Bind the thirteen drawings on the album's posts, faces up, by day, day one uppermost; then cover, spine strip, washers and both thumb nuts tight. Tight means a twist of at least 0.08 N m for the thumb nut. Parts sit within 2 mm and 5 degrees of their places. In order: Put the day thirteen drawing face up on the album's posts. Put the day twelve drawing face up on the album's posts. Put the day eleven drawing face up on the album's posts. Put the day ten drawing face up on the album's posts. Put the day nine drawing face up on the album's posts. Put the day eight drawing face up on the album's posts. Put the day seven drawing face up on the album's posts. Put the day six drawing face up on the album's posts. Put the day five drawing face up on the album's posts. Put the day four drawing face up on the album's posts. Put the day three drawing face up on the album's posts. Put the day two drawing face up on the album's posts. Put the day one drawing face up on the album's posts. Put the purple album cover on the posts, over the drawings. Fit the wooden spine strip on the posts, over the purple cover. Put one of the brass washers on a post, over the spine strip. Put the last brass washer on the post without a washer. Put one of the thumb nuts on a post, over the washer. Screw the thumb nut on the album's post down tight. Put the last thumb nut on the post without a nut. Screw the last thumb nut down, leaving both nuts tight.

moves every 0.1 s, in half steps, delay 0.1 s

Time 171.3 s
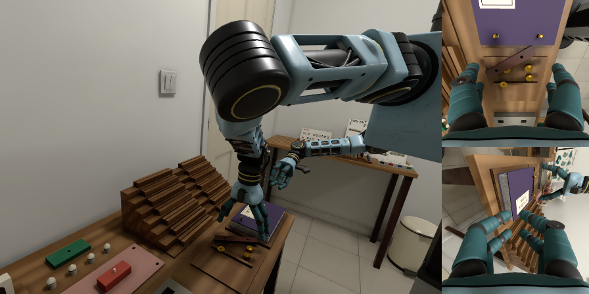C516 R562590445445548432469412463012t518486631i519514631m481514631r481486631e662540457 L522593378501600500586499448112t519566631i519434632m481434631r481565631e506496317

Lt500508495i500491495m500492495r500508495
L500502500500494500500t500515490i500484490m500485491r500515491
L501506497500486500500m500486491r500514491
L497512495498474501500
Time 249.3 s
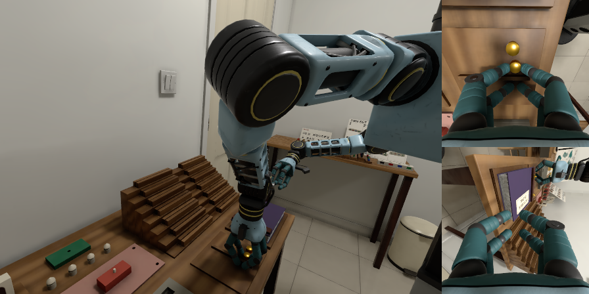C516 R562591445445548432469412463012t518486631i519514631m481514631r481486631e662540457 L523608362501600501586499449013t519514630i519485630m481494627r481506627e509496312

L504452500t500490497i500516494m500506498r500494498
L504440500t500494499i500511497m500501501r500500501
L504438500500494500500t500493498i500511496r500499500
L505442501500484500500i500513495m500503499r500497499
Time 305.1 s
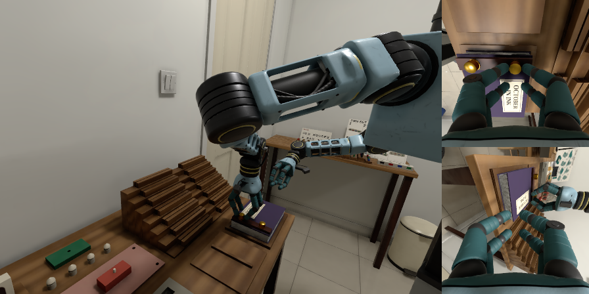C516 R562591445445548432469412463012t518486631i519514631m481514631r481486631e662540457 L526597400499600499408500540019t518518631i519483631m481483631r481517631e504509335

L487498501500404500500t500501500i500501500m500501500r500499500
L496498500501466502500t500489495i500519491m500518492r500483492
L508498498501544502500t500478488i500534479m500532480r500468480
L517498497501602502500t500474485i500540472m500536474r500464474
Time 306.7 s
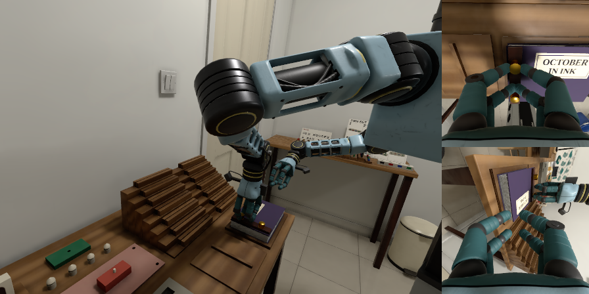C516 R562590445445548432469412463012t518486631i519514631m481514631r481486631e662540457 L527597393500600502560499580011t518514629i519486630m481495627r481505627e503505331

L478498490501668502500
L477498497501668502500t500480490m500523484r500477485
L477498504501668502500
L478498510501668502500
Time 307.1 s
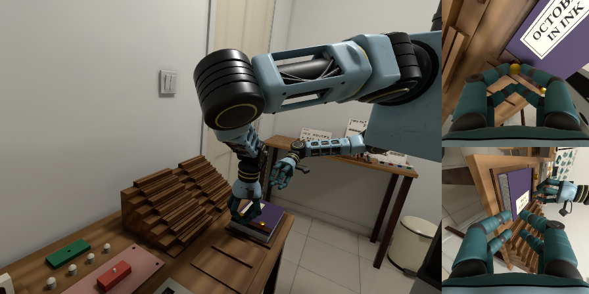C516 R562590445445548432469412463012t518486631i519514631m481514631r481486631e662540457 L524597391501600502600499503012t518514629i519486630m481495627r481505627e503502330

L480498514500668500500
L483496519501668502500e494494522
L487496522499668503500e492490526
L493496523501660502500
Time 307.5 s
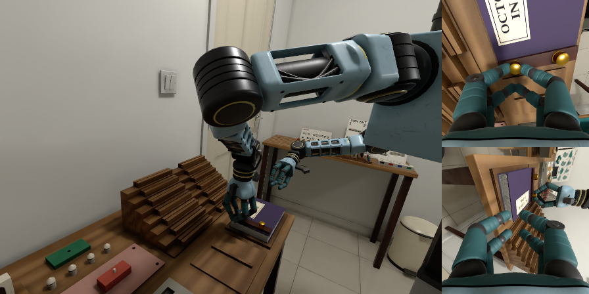C516 R562591445445548432469412463012t518486631i519514631m481514631r481486631e662540457 L520598393502600501565499424012t518514629i519486630m481495627r481505627e502501331

L497496515500618500500
L501496509500570500500
hold
hold
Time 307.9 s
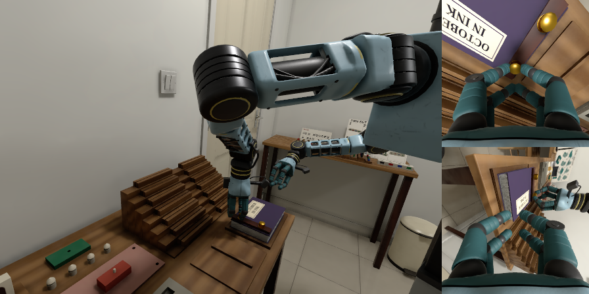C516 R562591445445548432469412463012t518486631i519514631m481514631r481486631e662540457 L519597396502600500500500400012t518514629i519486630m481495627r481505627e501500335

hold
hold
L502496496500482500500t500485493i500527485m500518489r500482489
L503496494500460500500t500495498i500510496m500506497r500494497
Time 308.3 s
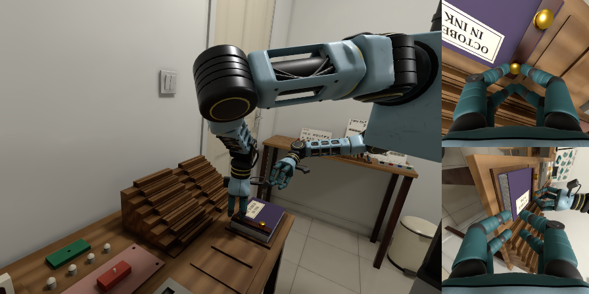C516 R562591445445548432469412463012t518486631i519514631m481514631r481486631e662540457 L519597396501600500495500400012t518514629i519486630m481495627r481505627e501500335

L504496486500418500500t500501500i500499500m500499500r500501500
L508496482500380500500t500503500i500497500m500497500r500503500
L513496478500352500500t500503500i500496500m500497500r500503500
L518496480500340500500
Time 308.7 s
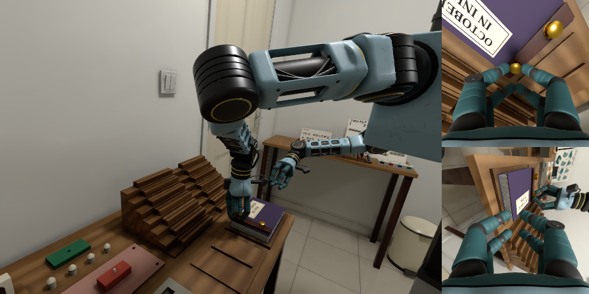C516 R562590445445548432469412463012t518486631i519514631m481514631r481486631e662540457 L519597395501600500529499404016t518516629i519484631m481493627r481507627e502500333

L522498482500334500500
L525500488500334500500i500498500m500492502r500507502
L527500491500332500500t500501501i500498500m500490503r500509503e501504497
L527500495500332500500t500502501m500490503r500510503
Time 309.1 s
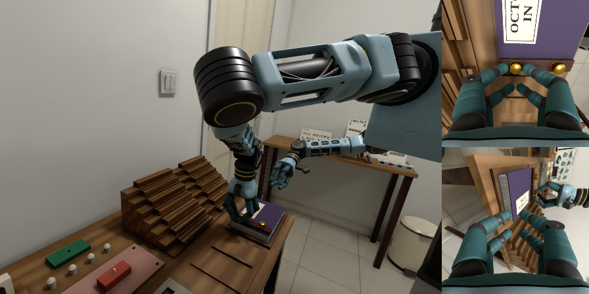C516 R562591445445548432469412463012t518486631i519514631m481514631r481486631e662540457 L522597392501600501592499460021t518518629i519481631m481490628r481510627e502501330

L527498503500332500500m500493502
L526498508500332500500t500502501r500504502
L524498516500332500500i500499500m500497501r500503501
L521498520500332500500
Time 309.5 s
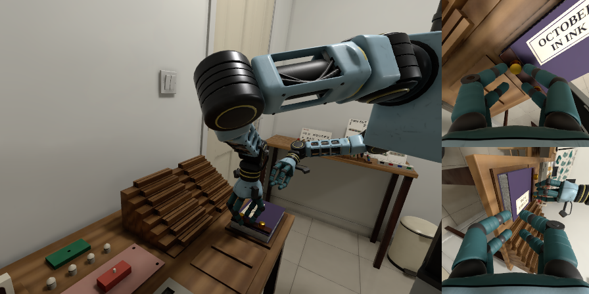C516 R562590445445548432469412463012t518486631i519514631m481514631r481486631e662540457 L525597392500600501588499547024t518520630i519480631m481481630r481519630e503503331

L518498522500332500500
L511498523500332500500e501516521
L504498526500332500500
L495498524500332500500
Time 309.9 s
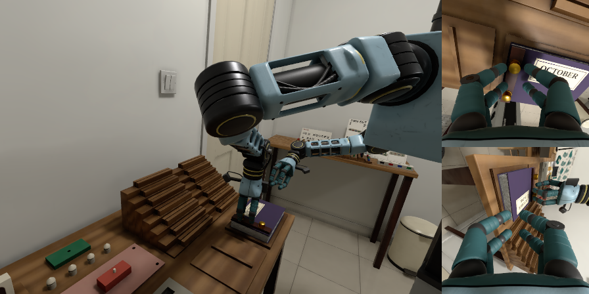C516 R562591445445548432469412463012t518486631i519514631m481514631r481486631e662540457 L528597395499600501519499598026t518521631i519479631m481479631r481521631e503506333

L490498522500332500500
L486498520500332500500t500495500i500504500m500505500r500495500
L483500515500332500500
L481502511500334500500t500495500i500504500m500505500e503510501
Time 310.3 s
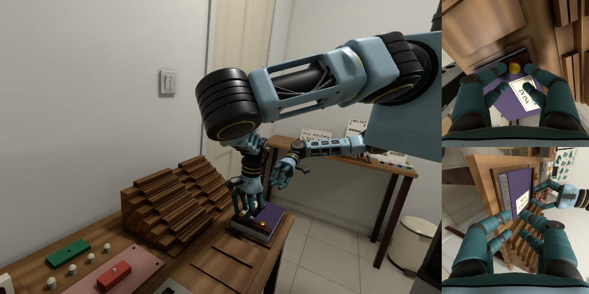C516 R562591445445548432469412463012t518486631i519514631m481514631r481486631e662540457 L527597399499600500435500576025t518520631i519479631m481480631r481520631e503508334

L481500507500338500500t500496500i500504500m500505500r500495500e503506501
L480500502500354500500i500504500m500503500e501502497
L488498500t500490496i500515494m500515494r500486494
L496498500501466502500t501480490i500528485m500527484r500473485
